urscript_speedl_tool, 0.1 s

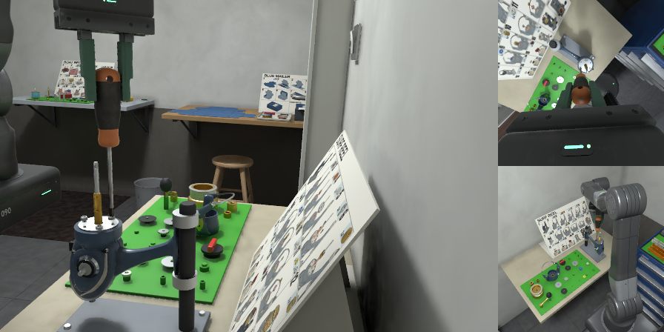R -179 49 543, 1 100 -3, -85 -1 -53, 31. Base. Camera 373, 1 25 97, 100 -5 0

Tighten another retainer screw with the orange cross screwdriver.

speedl(in_tool([0.000, 0.010, 0.010, -0.01, 0.08, 0.71]), a=5)
rq_move(254)
set_base([0.000, 0.000, 0.00])
